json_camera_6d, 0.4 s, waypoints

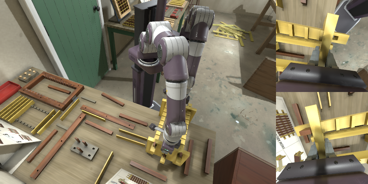R 136 276 699, -2 65 76, 38 -70 61, 22. L 233 96 859, -1 67 74, 38 -69 62, 22. Base. Camera 845, 2 -66 -75
{"right": {"position": [0.136, 0.276, 0.699], "rotation": [-0.926, -0.297, 0.235, 0.378, -0.697, 0.609], "gripper": 0.022}, "left": {"position": [0.233, 0.096, 0.859], "rotation": [-0.926, -0.290, 0.244, 0.378, -0.686, 0.622], "gripper": 0.022}, "base": [0.000, 0.000, 0.000]}

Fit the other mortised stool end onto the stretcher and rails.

{"right": {"position": [0.136, 0.279, 0.706], "rotation": [-0.925, -0.298, 0.236, 0.380, -0.700, 0.604], "gripper": 0.000}, "left": {"position": [0.233, 0.102, 0.865], "rotation": [-0.924, -0.291, 0.247, 0.381, -0.685, 0.621], "gripper": 0.000}, "base": [0.000, 0.000, 0.000]}
